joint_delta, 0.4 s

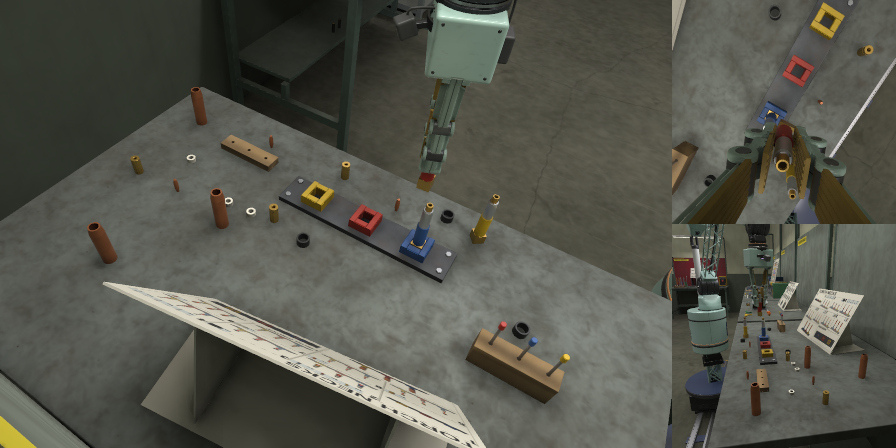R joints 77 31 93 0 57 6, 207 -758 223, 0 2 -100, -99 -12 0, 21. Torso joints 50. Base. Camera 789 -774 699, -63 -14 -76, -28 96 6

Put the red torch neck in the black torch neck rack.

R515577445498464510479 B500500500
